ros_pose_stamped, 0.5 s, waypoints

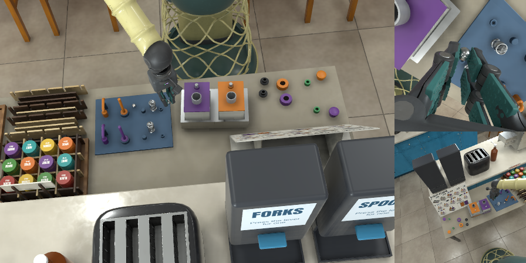R 712 -151 954, 1 0 -100, 39 -92 1, 14. Camera 1534 -12 2289, -46 -3 -89, 5 100 -5
pose: {position: {x: 0.7124, y: -0.1514, z: 0.9536}, orientation: {x: 0.980, y: 0.197, z: 0.005, w: 0.003}}
gripper: {position: 0.0139}

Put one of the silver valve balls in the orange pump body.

pose: {position: {x: 0.7039, y: 0.0070, z: 0.9759}, orientation: {x: 0.999, y: 0.036, z: 0.006, w: -0.002}}
gripper: {position: 0.0086}
